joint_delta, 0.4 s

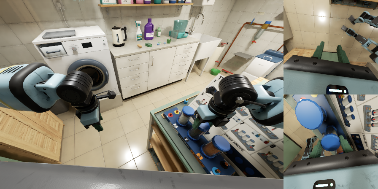R joints 99 60 -80 131 -91 95 60, 360 -250 1006, 0 0 -100, 16 -99 0, 55. L joints 115 52 -96 133 93 -86 13, 343 197 1015, 0 0 -100, -93 -37 0, 42. Torso joints 473. Base. Head 3 45. Camera 149 4 1396, 71 4 -71, 5 -100 0

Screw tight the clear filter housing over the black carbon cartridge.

R497497505498500503599491 L500501500500500500499500 B500500500
